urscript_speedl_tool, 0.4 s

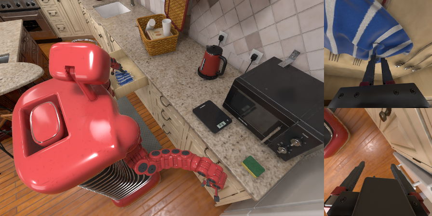R 267 1103 162, 0 100 0, 98 0 -21, 80. L -444 1049 1242, 21 87 44, -92 2 40, 15. Camera 1811, -3 81 59, 100 4 0

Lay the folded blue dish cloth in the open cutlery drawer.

speedl(in_tool([0.000, 0.000, 0.000, 0.00, 0.00, 0.00]), a=5) # right
rq_move(1) # right
speedl(in_tool([-0.008, 0.012, 0.005, 0.00, 0.00, 0.00]), a=5) # left
rq_move(176) # left
